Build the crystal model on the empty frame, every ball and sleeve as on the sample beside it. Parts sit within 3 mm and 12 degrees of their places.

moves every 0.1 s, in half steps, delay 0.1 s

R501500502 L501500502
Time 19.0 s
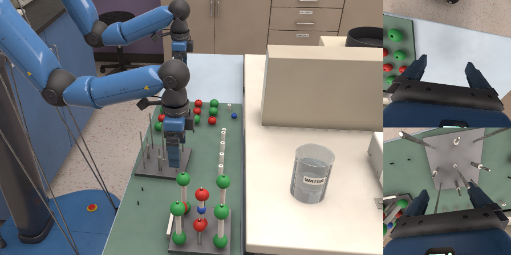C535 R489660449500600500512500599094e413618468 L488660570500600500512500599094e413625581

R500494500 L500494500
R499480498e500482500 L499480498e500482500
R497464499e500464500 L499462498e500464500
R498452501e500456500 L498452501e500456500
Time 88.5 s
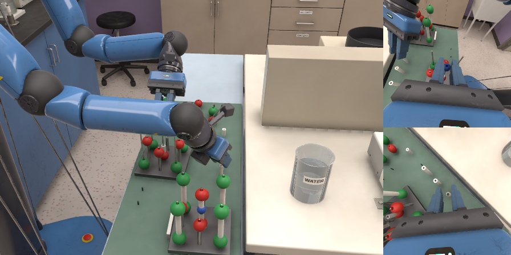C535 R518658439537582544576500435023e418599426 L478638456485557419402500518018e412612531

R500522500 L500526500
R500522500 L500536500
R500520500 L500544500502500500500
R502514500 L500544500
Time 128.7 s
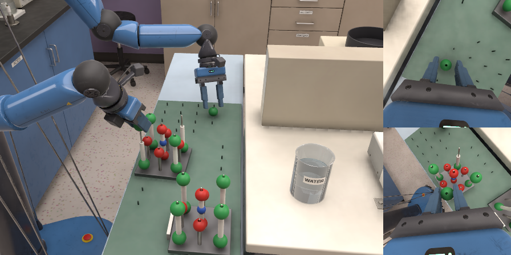C535 R466637450531582548584500446030e374616434 L516667518510588454402500479041e431603543

R500522500 L500524500
R500524500 L500516502
R500526500 L502508502
R500526500500500500514 L500504500500500498484
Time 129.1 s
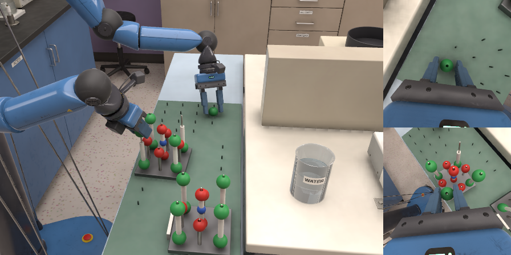C535 R467643451531582548584500446030e373616434 L516672518510588454402500479041e432603543

R500518500500500500511 L500504498
R500510500
hold
hold
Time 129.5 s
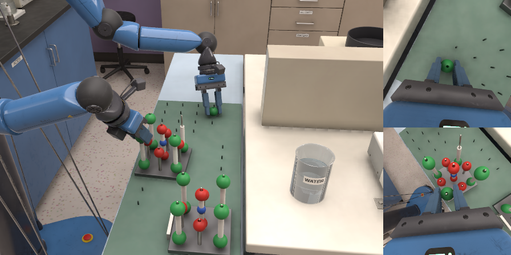C535 R467646451531582548584500446035e372616434 L516673518510588454402500479030e432603543

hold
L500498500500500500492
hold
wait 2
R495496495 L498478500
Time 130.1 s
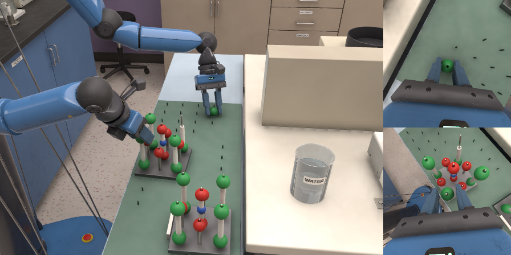C535 R467646451531582548584500446041e372616434 L516672518510588454402500479030e432603543

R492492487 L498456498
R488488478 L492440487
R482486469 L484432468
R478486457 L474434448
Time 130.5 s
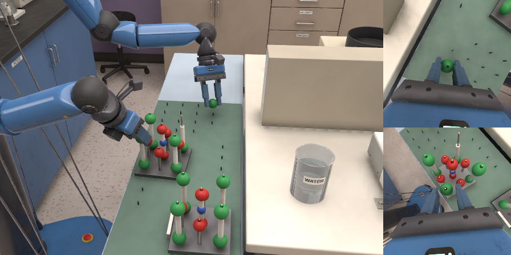C535 R465644447531582548584500446041e371616434 L515662516511588454402501478031e430604542

R476488445 L465442429
R477494437 L463450419
R480500434 L462458415
R486506433 L460462414
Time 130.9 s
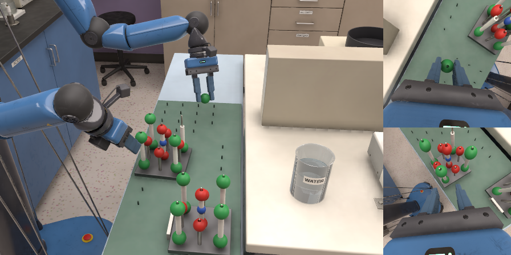C535 R459642434531582548584500446041e369617433 L508649501511588455402501479030e424608537

R489510437 L460464414
R493512448 L460464412
R495510460 L460466412
R497508474 L463468417
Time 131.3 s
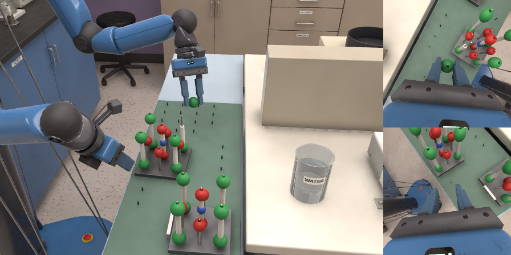C535 R457645422531582549584500446041e371616431 L499641481510588454402500479030e419609531

R499506484 L467472427
R499504492 L474480448
L484488468
L493494485
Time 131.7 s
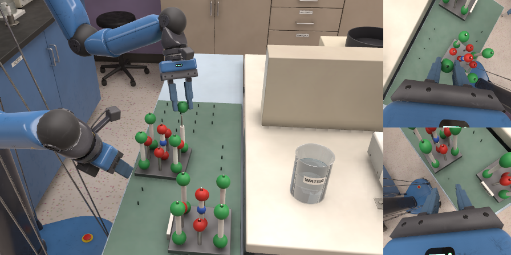C535 R457646418531582548584500446041e372616430 L492636467510588454402501479030e417609526

hold
hold
hold
L498506500
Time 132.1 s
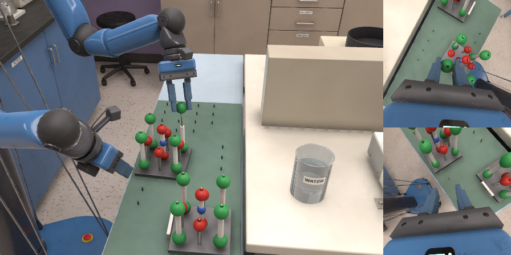C535 R457646418531582548584500446041e372616430 L492636466510588454402500479030e417609525

L500512500
L500516500
L500518500
L500522500
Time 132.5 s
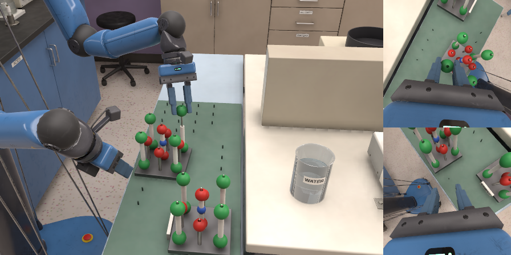C535 R457646418531582548584500446041e372616430 L492639466510588454402500479030e417609526

L500524502
L500526502
L500526500500500500515
L500518500500500500511
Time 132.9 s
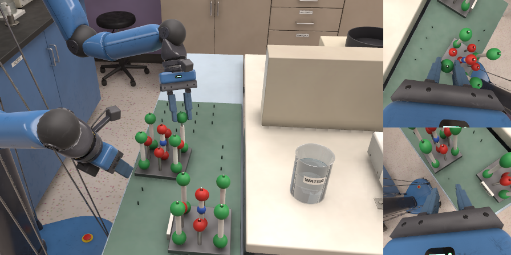C535 R457646418531582548584500446041e372616430 L492645466510588454402500479030e416610526

L498510500
hold
hold
L500500500
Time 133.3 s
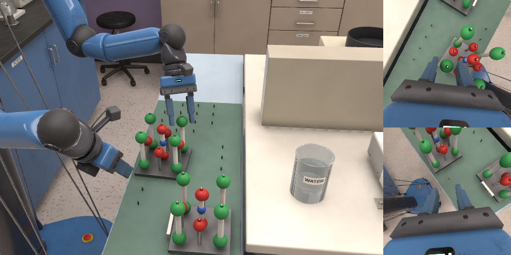C535 R457646418531582548584500446041e372616430 L492647466510588454402500479042e415610526

hold
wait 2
R500500500500500500540 L498494511
R500500500500500500540 L494488525
R500500500500500500540 L492486548
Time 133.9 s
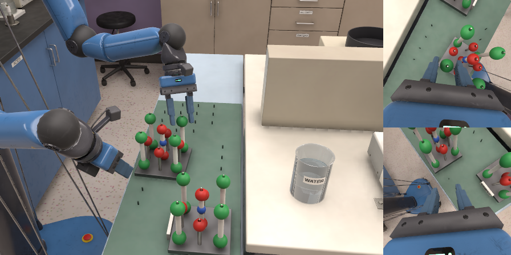C535 R457646418531582548584500446041e372616430 L492646467510588454402500479041e415610527

R498498502500500500540 L492486568500500500540
R498498502500500500530 L493492585500500500540
L494500592500500500540
R500500500 L495508588500500502540
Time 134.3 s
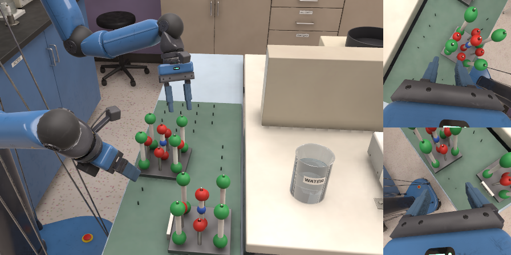C535 R457646418531582548584500446093e372616430 L490644481510588454402500479041e411612532

L498510578500500502540
L500508555500500500530
L498506533
L499502514
